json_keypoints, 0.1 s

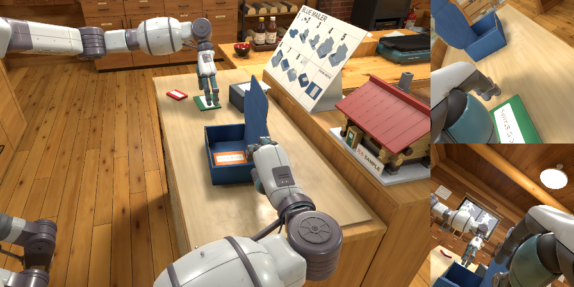R 767 -254 947, 8 82 -57, 6 57 82, 14, tips 21 41 153, 30 75 155, 6 76 155. L 803 369 829, 0 -2 -100, -4 100 -2, 119, tips 21 18 150, 30 -132 153, 6 -135 152. Base. Camera 538 -760 1388, 21 79 -57, 96 -26 -1
{"right": {"points": [757.6, -352.1, 1015.2, 766.0, -263.9, 932.5, 768.0, -244.3, 960.8], "thumb": [21.3, 40.8, 153.3], "index": [30.0, 75.4, 154.6], "middle": [5.6, 75.8, 154.8]}, "left": {"points": [802.9, 370.9, 949.0, 800.0, 438.2, 827.8, 805.1, 299.3, 830.3], "thumb": [21.4, 18.2, 149.6], "index": [29.9, -132.2, 152.5], "middle": [5.8, -135.2, 152.1]}, "base": [0.0, 0.0, 0.000]}

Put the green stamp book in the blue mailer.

{"right": {"points": [757.7, -352.2, 1015.2, 766.1, -263.9, 932.5, 768.1, -244.4, 960.7], "thumb": [21.3, 40.3, 153.5], "index": [30.0, 75.5, 154.6], "middle": [6.3, 76.5, 154.7]}, "left": {"points": [802.5, 368.7, 934.0, 799.8, 436.0, 812.8, 804.9, 297.1, 815.3], "thumb": [21.5, 18.3, 149.5], "index": [30.1, -137.5, 149.9]}, "base": [0.0, -0.1, 0.000]}
